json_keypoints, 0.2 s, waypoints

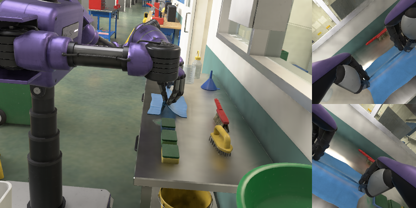R 627 83 946, -1 0 -100, 99 -12 -1, 0, tips 26 67 218, 37 92 220, 7 89 220, -22 88 213, -48 91 191. L 632 339 947, -6 -1 -100, -99 12 6, 0, tips 27 -66 218, 38 -91 221, 7 -88 218, -22 -88 213, -48 -92 191. Camera 522 -1350 1462, 3 93 -36, 100 0 9
{"right": {"points": [628.1, 82.5, 1065.9, 617.4, 83.8, 946.0, 637.2, 81.4, 945.8], "thumb": [26.1, 67.4, 217.9], "index": [37.1, 92.5, 220.5], "middle": [6.7, 88.6, 220.0], "ring": [-21.6, 88.3, 212.9], "little": [-47.7, 91.3, 191.4]}, "left": {"points": [638.8, 339.7, 1066.4, 622.0, 340.0, 947.2, 641.9, 337.6, 946.1], "thumb": [27.4, -66.2, 218.0], "index": [38.4, -90.6, 220.7], "middle": [7.1, -88.3, 218.5], "ring": [-21.6, -88.4, 212.9], "little": [-48.2, -91.9, 191.2]}}

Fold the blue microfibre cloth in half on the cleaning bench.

{"right": {"points": [591.5, 83.2, 1091.1, 582.0, 84.0, 971.0, 602.2, 81.6, 971.1], "thumb": [28.7, 93.9, 208.7], "index": [35.5, 76.2, 214.4], "middle": [7.5, 80.7, 216.3]}, "left": {"points": [615.1, 340.7, 1090.5, 587.8, 341.3, 973.2, 607.5, 338.9, 970.3], "thumb": [28.6, -92.4, 208.3], "index": [35.8, -73.7, 214.4], "middle": [7.1, -83.7, 215.9]}}
